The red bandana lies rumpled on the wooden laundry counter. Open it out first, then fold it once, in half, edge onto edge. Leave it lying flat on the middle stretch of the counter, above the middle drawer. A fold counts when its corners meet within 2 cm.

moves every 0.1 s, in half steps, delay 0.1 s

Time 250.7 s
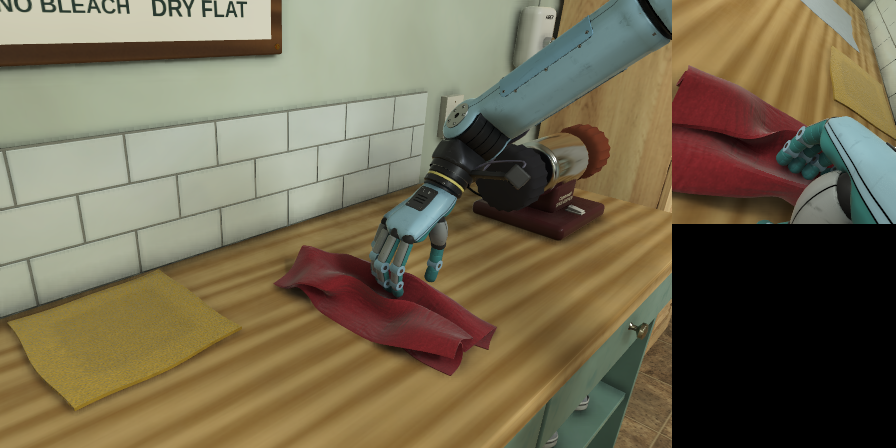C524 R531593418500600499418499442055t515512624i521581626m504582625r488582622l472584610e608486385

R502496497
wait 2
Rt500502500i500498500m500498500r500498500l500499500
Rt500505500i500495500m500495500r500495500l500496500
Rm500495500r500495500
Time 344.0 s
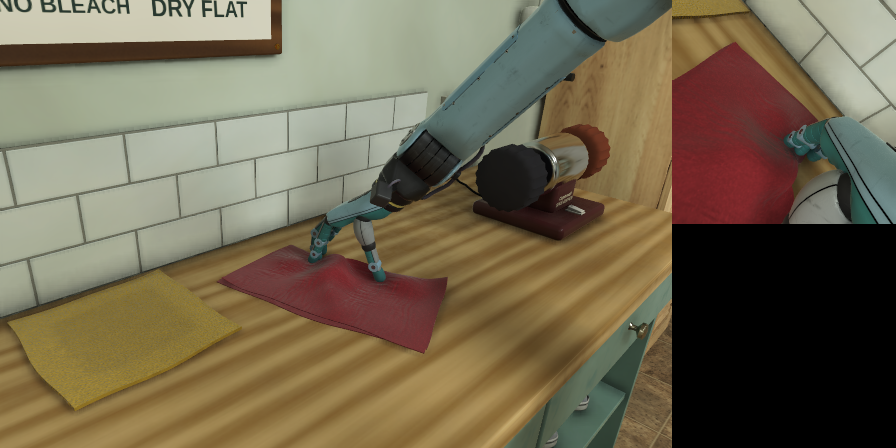C524 R507599439498600501413498549096t515486622i521606624m504606625r487607622l472604602e583485376

R508502496m499501500
R508502496m499500500
R508502496
R508502496t499499499m500498500
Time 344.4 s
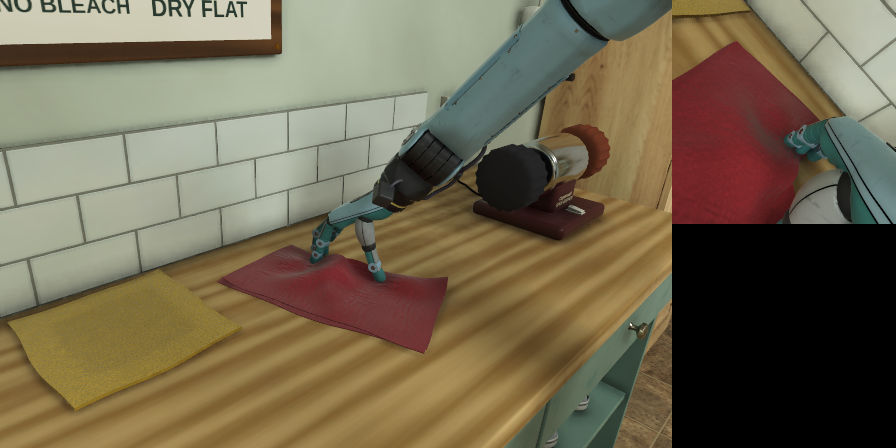C524 R508599438498600501413498549096t515490623i521606624m504608625r487607622l472604602e584484375

R509502494t499497498
Rt499495498
R508500496t500495498m500497501
R505500496
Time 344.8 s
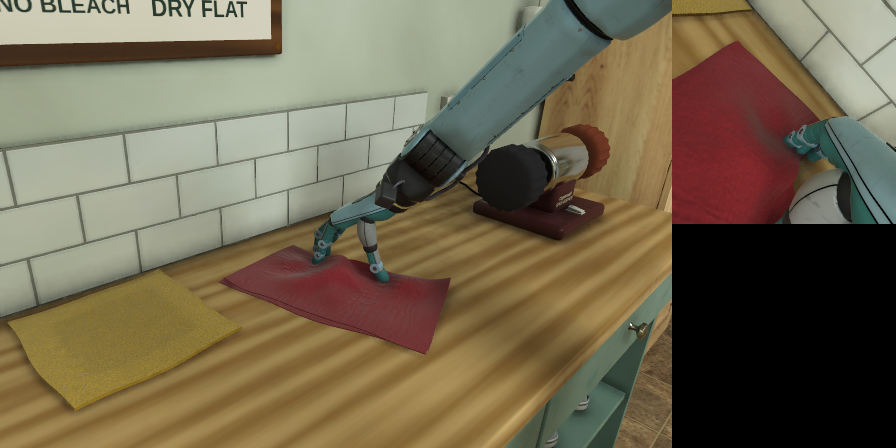C524 R509599438498600501413498549096t514488622i521606624m504608625r487607622l472604602e585484376

Rm501497501
Rt500499500m501496501
Rt500502502
Rm500495501
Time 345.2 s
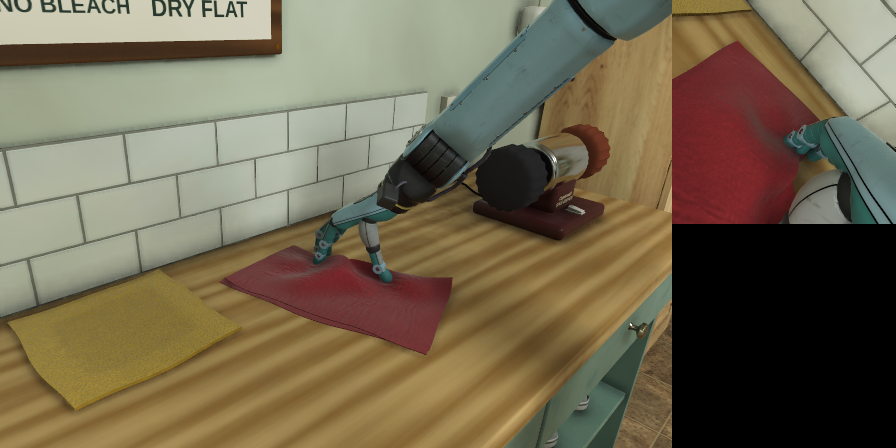C524 R509599438498600501413498549096t514484621i521606624m504608625r487607622l472604602e586484376

Rt501504502
Rt501505502
hold
Rt501505502
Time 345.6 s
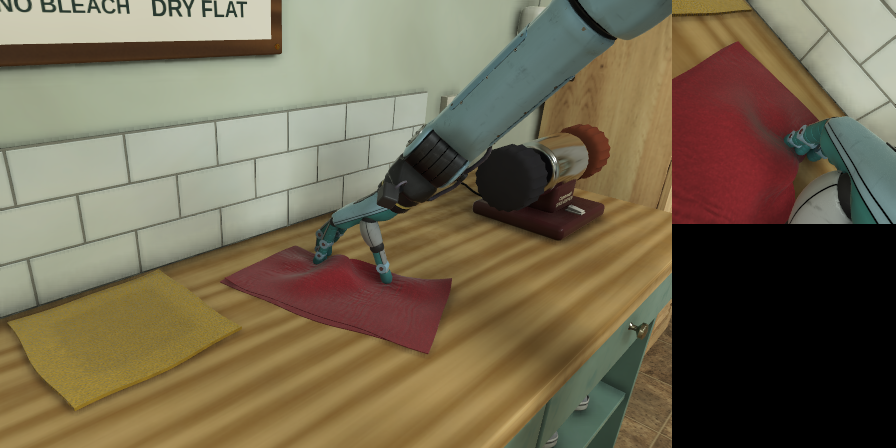C524 R509599438498600501413498549096t515485622i521606624m504606625r487607622l472604602e585484376

R501494498
R503484500t501505502
R502470501t501505501
R502452504500500500500t500501500m500501500
